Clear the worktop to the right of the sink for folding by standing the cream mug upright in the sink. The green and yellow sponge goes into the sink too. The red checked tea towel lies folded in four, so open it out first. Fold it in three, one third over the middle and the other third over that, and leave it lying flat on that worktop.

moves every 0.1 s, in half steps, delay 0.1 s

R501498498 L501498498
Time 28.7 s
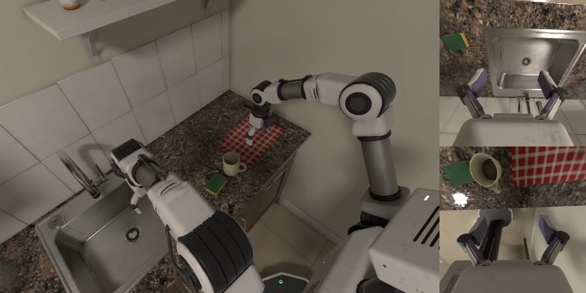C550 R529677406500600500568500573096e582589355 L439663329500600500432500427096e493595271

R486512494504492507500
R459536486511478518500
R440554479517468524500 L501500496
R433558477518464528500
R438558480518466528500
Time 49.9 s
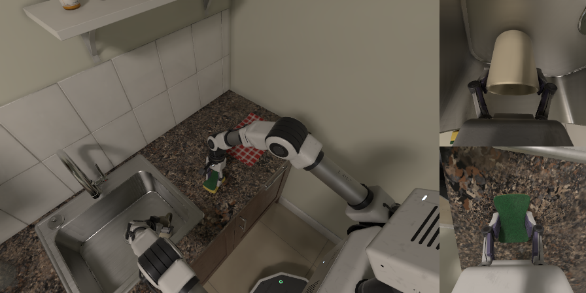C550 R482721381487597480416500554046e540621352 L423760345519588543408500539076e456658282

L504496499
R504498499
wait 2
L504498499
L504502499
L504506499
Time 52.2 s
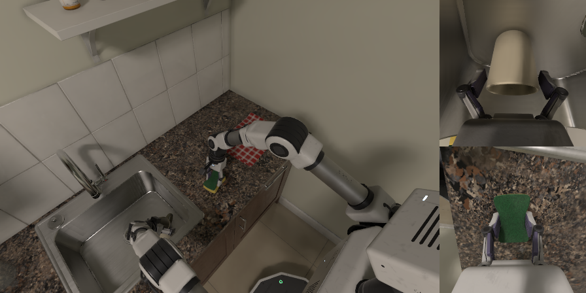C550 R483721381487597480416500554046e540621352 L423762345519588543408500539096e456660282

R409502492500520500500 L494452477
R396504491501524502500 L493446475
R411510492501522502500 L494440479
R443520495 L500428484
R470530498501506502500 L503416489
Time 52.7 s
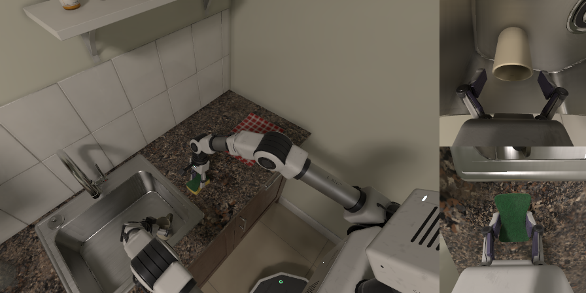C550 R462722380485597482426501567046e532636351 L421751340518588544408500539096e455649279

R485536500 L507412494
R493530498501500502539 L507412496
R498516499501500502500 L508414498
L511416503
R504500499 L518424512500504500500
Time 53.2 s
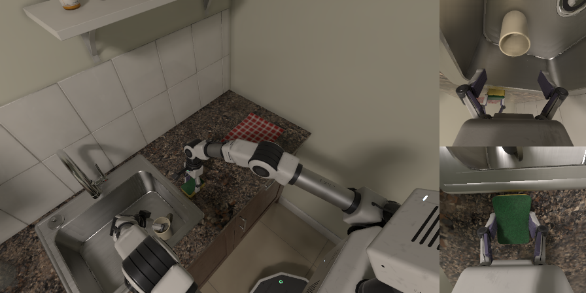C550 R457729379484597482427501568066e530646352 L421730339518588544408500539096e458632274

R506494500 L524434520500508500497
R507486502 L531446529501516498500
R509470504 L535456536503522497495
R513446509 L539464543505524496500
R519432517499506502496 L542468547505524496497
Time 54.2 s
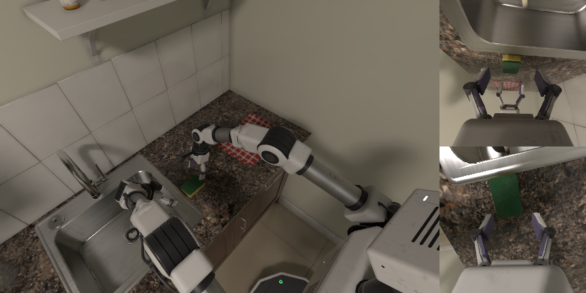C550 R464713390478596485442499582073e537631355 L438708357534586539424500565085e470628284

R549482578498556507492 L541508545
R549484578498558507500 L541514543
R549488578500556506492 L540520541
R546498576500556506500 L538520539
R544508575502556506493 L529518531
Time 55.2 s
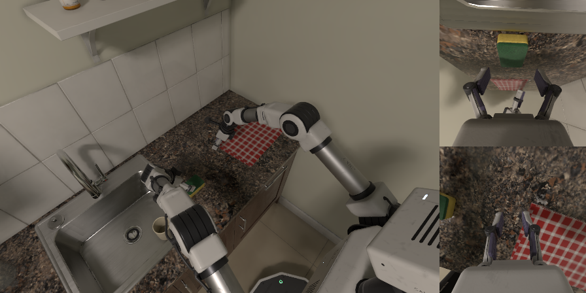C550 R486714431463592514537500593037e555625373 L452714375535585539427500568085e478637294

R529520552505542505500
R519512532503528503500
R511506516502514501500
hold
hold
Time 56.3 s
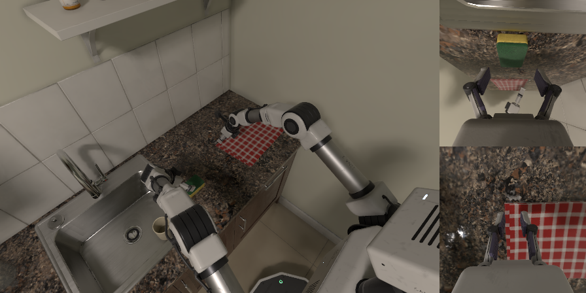C550 R492719442466590528563500578030e557628377 L452714375535585539427500568085e477637294

R499498496
hold
hold
L512524505
L523548514
L529562521
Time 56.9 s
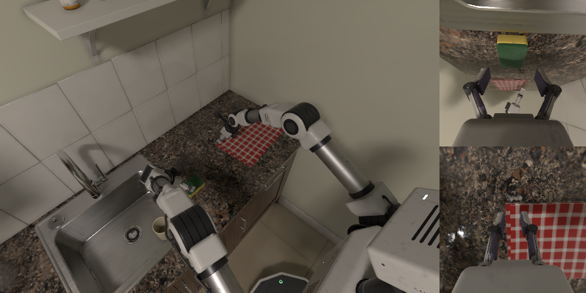C550 R492719442466590528563500578030e557629377 L452715375535585539427499568085e477638295

L527556522
L523544514
L517530510
L509514502502500499500
hold
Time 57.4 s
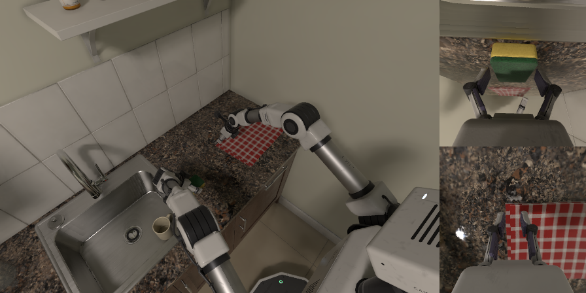C550 R492719442466590528563500578030e557628377 L458729380536585539427500568085e479649299

L501498496
L501498496500500500460
hold
hold
hold
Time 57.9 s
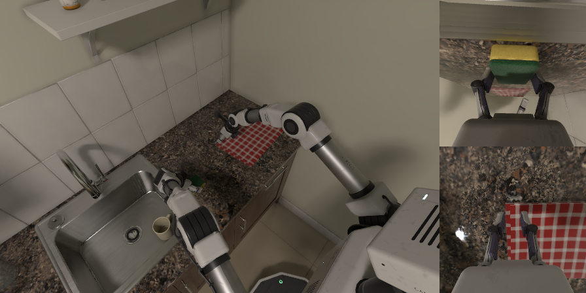C550 R492719442466590528563500578030e557629377 L458729381536585539427500568059e479649299

L503498495
L498480492
L495458489
L492448488
L494450485
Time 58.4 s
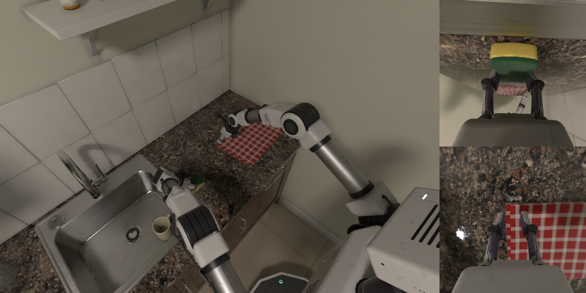C550 R492719442466590527563500578030e557629377 L458725380536585539427500568047e479646298

L497464488
L498480492
hold
L501496496
hold
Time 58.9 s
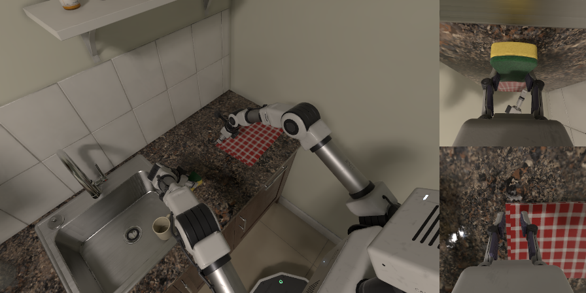C550 R492719442466590528563500578030e557629377 L456718378536585539427500568047e479641297

hold
hold
L469498463498494501500
R501498498 L435498429499488502500
L415498409499484502500
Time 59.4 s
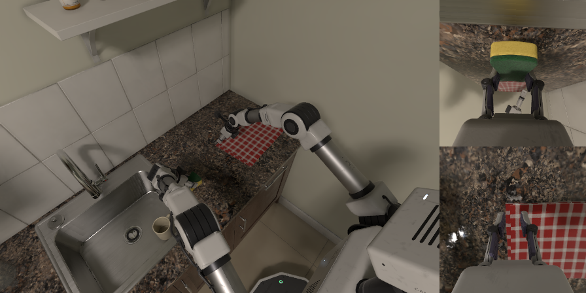C550 R492719442466590528563500578030e557629377 L455718377535585539426500567047e479640296

L416498407496486501500
L417498409494486502500
L418498413497484503500
L415500411497484503500
L417498411495484504500
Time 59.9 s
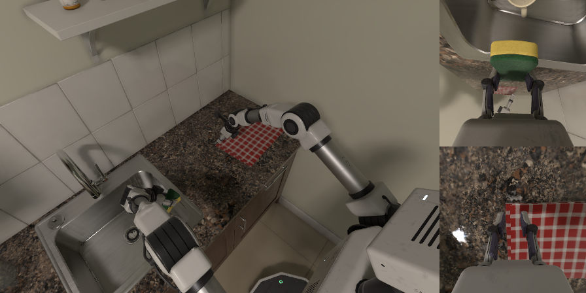C550 R492719442466590528563500578030e557629377 L433718355529586541418500557047e467631283

L417498411495484504500
L415500411495484504500
L418504415495484504500
L424510419497486503500
L438530434497488503500
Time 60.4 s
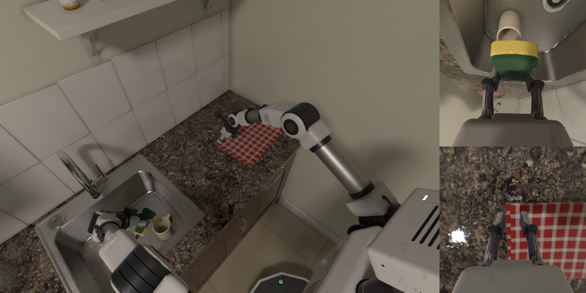C550 R492719442466590528563500578030e557629377 L410718331521588542410500544047e452630265

L455554450497492503500
L475584470
L488602487
L496614495
L499618496
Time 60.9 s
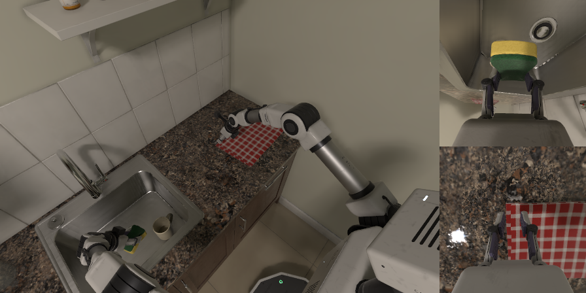C550 R492719442466590528563500578030e557629377 L401734322518589542408500540047e447641263

L501620496501498502500
L501616496
L503592497
L504564499
L502542499
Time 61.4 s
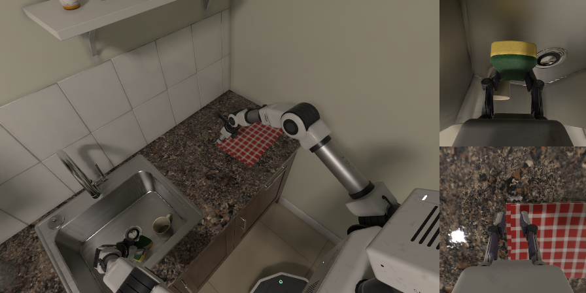C550 R492719442466590528563500578030e557628377 L401762321518589541408500540047e445665266

L502532499
L504522499
L504514499
hold
hold
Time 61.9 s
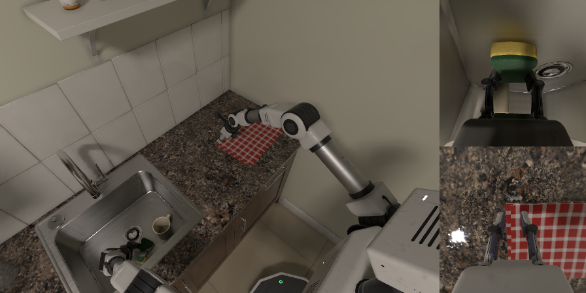C550 R492719442466590528563500578030e557629377 L400770322518589542408500539047e445673267

hold
L504500499500500500531
hold
hold
L503496497
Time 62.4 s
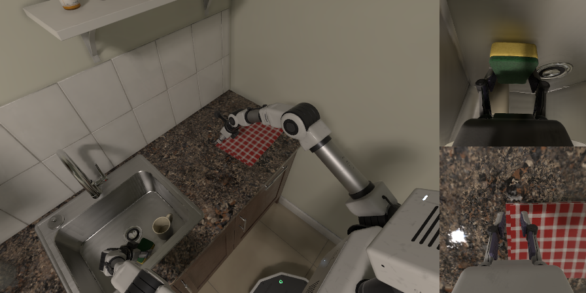C550 R492719442466590528563500578030e557629377 L401771322518589542408500539070e446674267

L503496497
hold
L502486493
L498466484
L496440478500500500497
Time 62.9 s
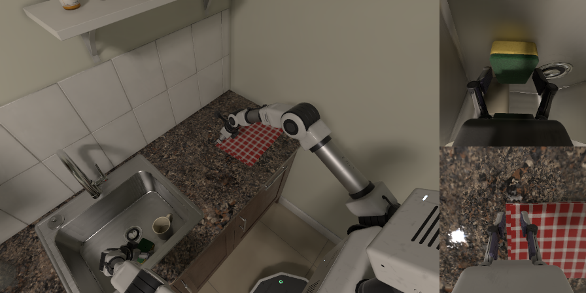C550 R492719442466590528563500578030e557629377 L400770321518589542408500539078e445670266

L499420480
L507402488500500500494
L513388494
L516378500500500500495
L518376499
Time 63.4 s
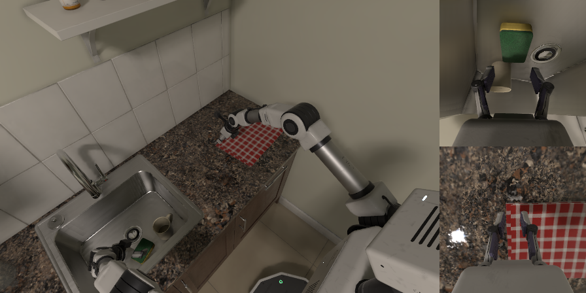C550 R492719442466590528563500578030e557629377 L401747318517589542408499539067e445646262

L518378499498502499495
L516376500
L518396505495486489494
L521430515491456475500
L523462523486434464494
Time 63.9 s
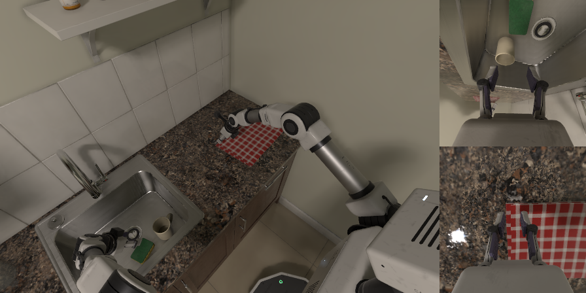C550 R492719442466590528563500578030e557629377 L404721318517589542407501536054e450628258

L522472527485426461500
L522472527485426461493
L521470525487424460500
L523470525487424460494
L523472525485424461500
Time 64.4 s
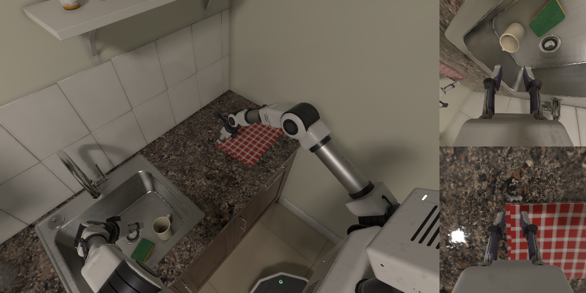C550 R492719442466590528563500578030e557629377 L409713325520588542409533473042e454624261

L524474527485426461494
L523476529484424459500
L524478527484424459495
L521482525484426459500
R499502498503500497494 L521486523484428457495
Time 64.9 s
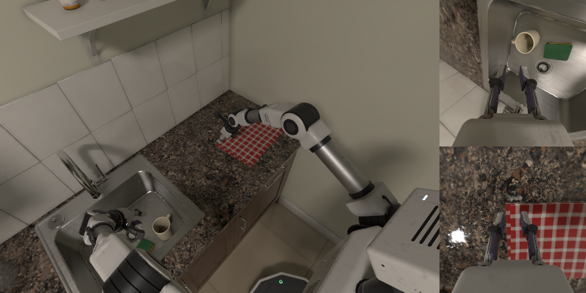C550 R492719442466590528563500578030e557629377 L415707332522587544462549422025e458621264

R494512502507500494500 L521490523482426457500
R490522503510500491492 L521492523482426457494
R488524503512502490500 L521490525482426457500
R490522503512500492497 L521492525482428457496
R492518500510500493500 L523492525482428457500
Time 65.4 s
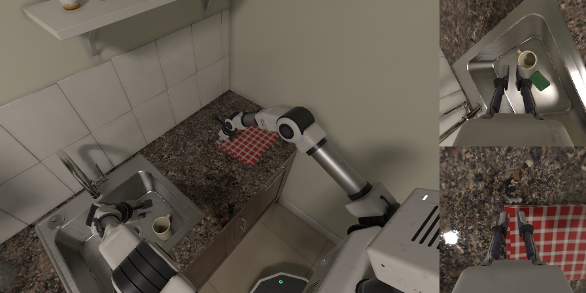C550 R489723443472590534563491577017e552634375 L420704339525585546541533415011e461621269

R498516499 L523492523484430457497
R499514498 L520492521485434461500
R501510498502500499500 L515494517488448470500
L511496511493468481500
L507496504497484490500
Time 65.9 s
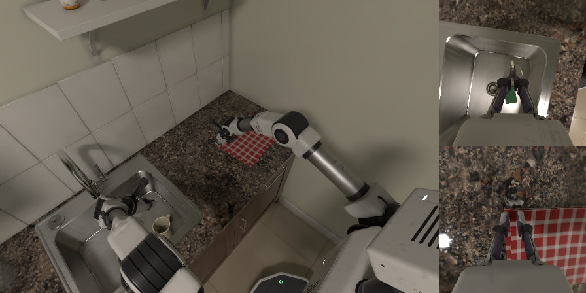C550 R488727443474589537563487577016e550636375 L424703345527583548584505445004e463621272

hold
L501498498
hold
hold
hold
hold
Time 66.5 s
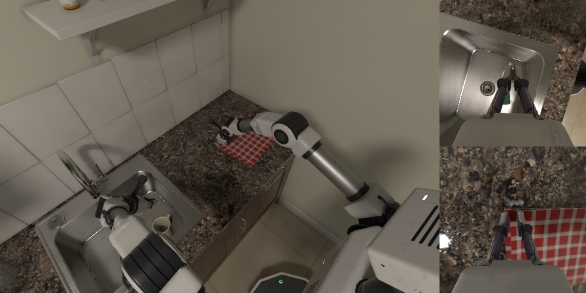C550 R488727443474589537563486577016e550636375 L425703346527583549587500451004e463621272

R504498499
hold
R504498499
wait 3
R502500499
R500502500502500499500
R500504500
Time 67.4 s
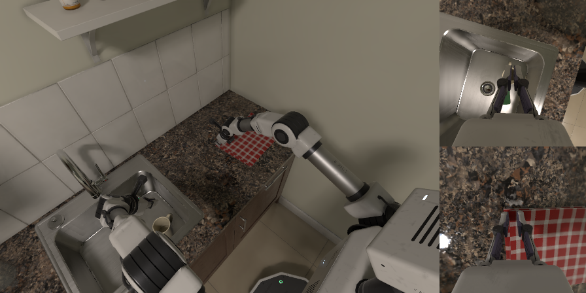C550 R489728444474589537563486577016e550636375 L425703346527583549587500451004e463621272

R502504499
R502504499
R501506498
hold
R503500497
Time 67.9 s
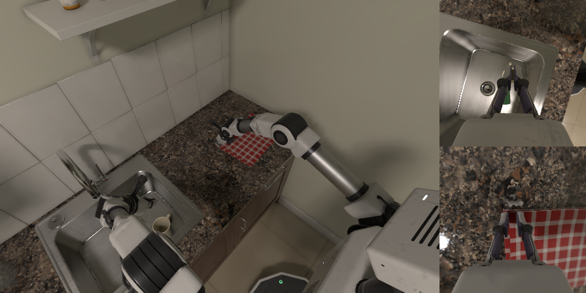C550 R488729444474589538563485576016e550638375 L425703346527583549587500451004e463621272

L502498499
hold
hold
R504500501497500503507
R507502504493500506514
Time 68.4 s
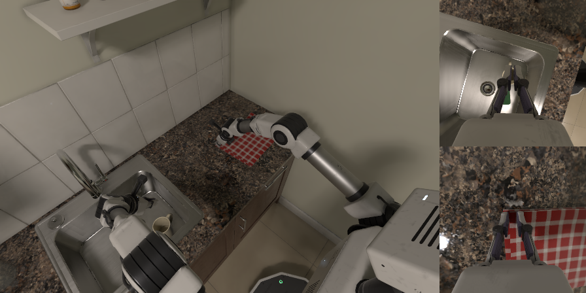C550 R489729444474589538563485576016e550638375 L425703346527583549587500451004e463621272

R508502506491500507500
R508502506493500504500
R507502504497500503500
hold
hold
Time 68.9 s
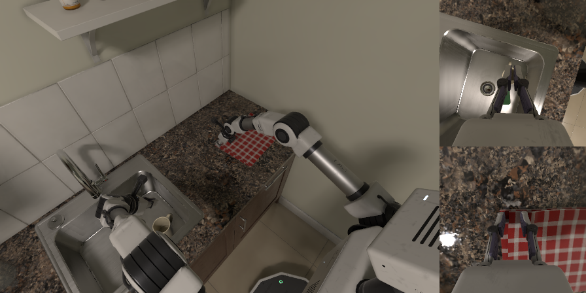C550 R490730445471590533563492577030e552639378 L425703346527583549587500451004e463621272

R501502498
hold
R504502501498500501511
R507504504
R510504508497500503517
R511504509
